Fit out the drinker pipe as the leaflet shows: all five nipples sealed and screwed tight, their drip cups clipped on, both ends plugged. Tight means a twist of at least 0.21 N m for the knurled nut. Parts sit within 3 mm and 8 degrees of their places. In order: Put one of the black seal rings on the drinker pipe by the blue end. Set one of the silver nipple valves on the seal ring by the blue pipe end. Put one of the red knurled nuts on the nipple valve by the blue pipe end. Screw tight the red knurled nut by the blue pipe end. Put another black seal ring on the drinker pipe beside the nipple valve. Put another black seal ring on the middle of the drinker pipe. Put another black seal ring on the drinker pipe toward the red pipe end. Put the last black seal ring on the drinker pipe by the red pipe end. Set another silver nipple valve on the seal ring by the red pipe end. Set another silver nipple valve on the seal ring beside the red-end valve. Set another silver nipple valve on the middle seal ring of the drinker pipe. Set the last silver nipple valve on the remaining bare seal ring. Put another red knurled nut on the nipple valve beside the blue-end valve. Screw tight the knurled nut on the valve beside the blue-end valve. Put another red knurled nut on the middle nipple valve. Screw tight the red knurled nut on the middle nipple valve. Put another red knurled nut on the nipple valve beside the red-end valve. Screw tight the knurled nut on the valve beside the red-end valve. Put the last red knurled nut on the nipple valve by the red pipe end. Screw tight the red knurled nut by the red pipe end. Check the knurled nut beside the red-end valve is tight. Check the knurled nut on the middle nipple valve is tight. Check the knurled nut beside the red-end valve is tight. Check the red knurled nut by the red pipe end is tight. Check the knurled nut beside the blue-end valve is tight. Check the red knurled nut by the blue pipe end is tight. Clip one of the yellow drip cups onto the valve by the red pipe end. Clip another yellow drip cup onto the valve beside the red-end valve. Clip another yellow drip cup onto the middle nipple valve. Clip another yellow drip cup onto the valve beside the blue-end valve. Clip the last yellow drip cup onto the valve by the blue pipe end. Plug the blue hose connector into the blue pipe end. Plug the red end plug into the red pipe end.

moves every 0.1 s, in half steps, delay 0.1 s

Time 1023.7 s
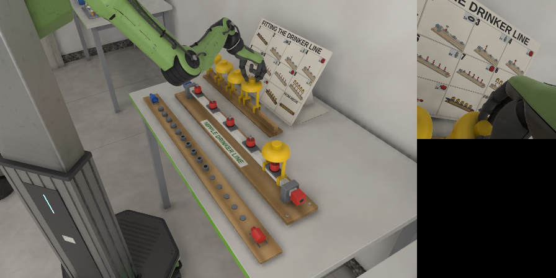C539 R534656526500600499600500506021t515529624i524564625m506566625r490543557e479605457

R498496501t501507498
R499488503498500501500
R499482503r500500499
R499476503497500499500
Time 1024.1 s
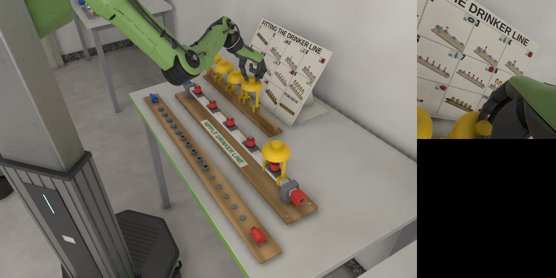C539 R534655526500600498600500506021t515529624i524564625m506566625r490542558e479605457

R498474501497504499500t501509498i499494499m500496499r500501499
R498468501500508500500t501510498r500501499
R500466500500512500500i499494498
R500466500502514499500t501508498i499495498m500497499
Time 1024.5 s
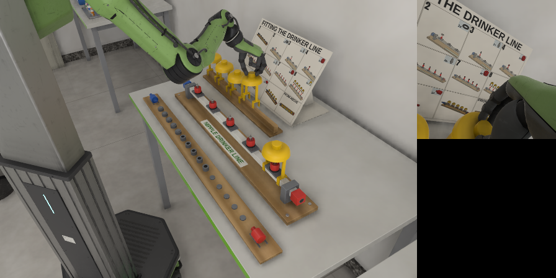C539 R533649526501600498600499502021t515529624i524564626m506566625r490543557e480604458

R501466497502516499500t500506498i499496498m500498499
R501466496502518499500t500505499i499497499m500499499r500500501
R500466494502520499500m500498499r500499502
R501466496504522501500t501509498i499495499m500496499r500499501
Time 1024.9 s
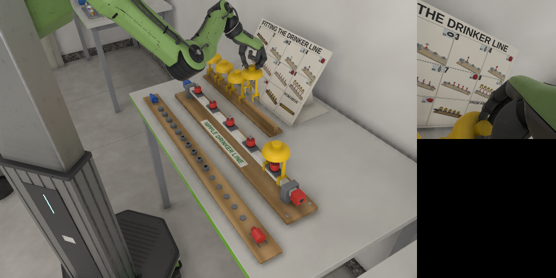C539 R534642526501600499600499491021t515529624i523564625m506566625r490543557e482603459

R501462496504524501500t501513496i499493498m500494498
R501460496504526501500t501512497r500501498
R499452496503526501500t501511497
R499442496503526501500t501510498m500495499
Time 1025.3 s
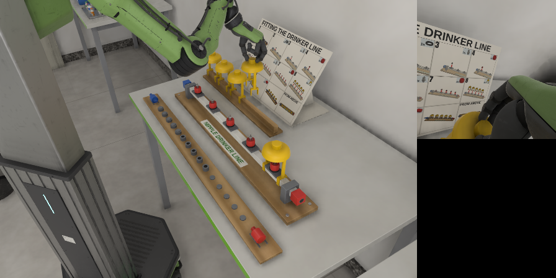C539 R534635525501600502596500473020t515529624i523564625m506566625r490543557e484601462

R490440503i499494499m500496499
R475448514502496499500t501509498
R463464522500478500500t501508498i499495499m500497499
R461482523500472500500t501506499i500496499m500498500
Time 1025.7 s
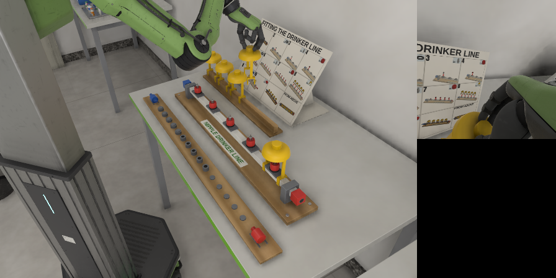C539 R531624527501600504595500468021t515529624i523564626m507566625r490543556e486599466

R461496523498470501500t501504499i500497499m500499500r500499501
R463500524500470500500t501503499i500498499r500499503
R462500526500468500500m500499499r500499504
R460500527500468500500t500503499r500499504
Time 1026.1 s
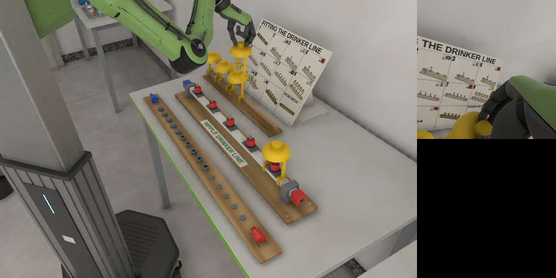C539 R523622531500600503599500489022t515528624i524564625m507566626r490542558e484601465

R458500526500470500500t500504499m500498499
R458500526500470500500t501508498i499496499m500496499
R456500526500470500500t501512497i499494498m500495498r500501498
R456500526500470500500t501513497m499494498
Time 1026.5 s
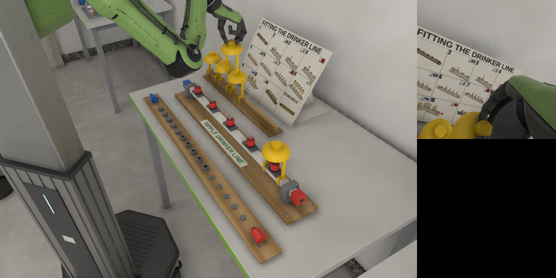C539 R515622536500600503599500511021t515529624i524564625m507566625r490541561e480604465

R454500527500470500500t501512497r500501497
R456498528500470500500m500495498r500501497
R457498530500472500500t501511497
R458500528500474500500
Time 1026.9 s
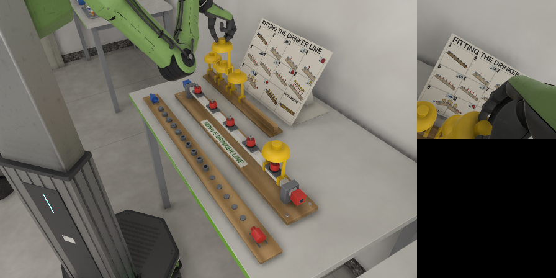C539 R506622542499600503595500532020t516529624i524563625m506565625r490543557e475608467

R458500528501474502500
R460500525502476499500t501510498i499495499m500496499r500500499
R463498524502478499500
R467500521500480500500
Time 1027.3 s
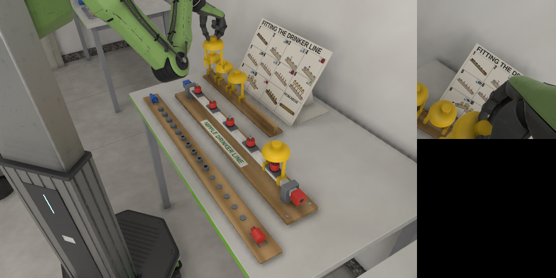C539 R498622547499600503587500549021t516529624i524564625m507566625r490543556e469610470

R469500520500482500500t501508498m500497499
R470500520501484502500t500506498i499496499m500498499
R472500517501484502500t500504499i499497499r500499502
R473500515500486500500t500503499m500499499r500499503
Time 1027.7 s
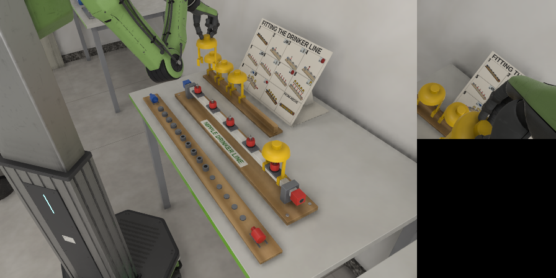C539 R492622551498600503581500559021t515529624i524564625m507566625r490543556e465612472

R477500513500488500500t501506499m500497499
R481500512500490500500t501509498i499495499m500496499r500500501
R488500508500492500500t501512497i499494498m500495498r500500499
R493500504t501511497r500501498
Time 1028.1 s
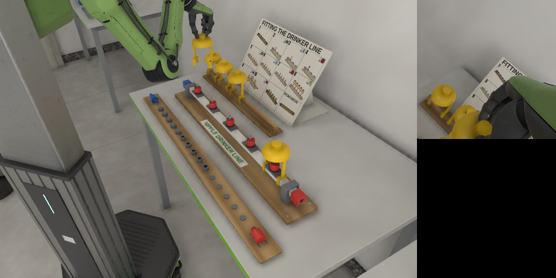C539 R488622553498600503575500566021t515529624i524564625m507566625r490542558e461613475

Rt501510498i499495499m500496499
hold
Rr500500499
R499500498t501508498m500497499 B500500498
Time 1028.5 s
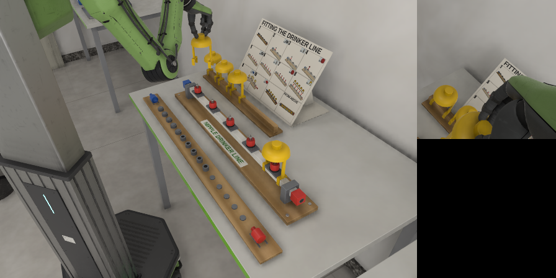C539 R487622554498600503575500567021t516529624i524564626m507566625r490543557e460614475

Rt500505499i499496499 B500500490
Rt500504499m500498500r500499501 B500500477
Rt500503499i500497499m500499500r500499503 B500500463
R503500497t500503499i500498499r500499504 B500500452
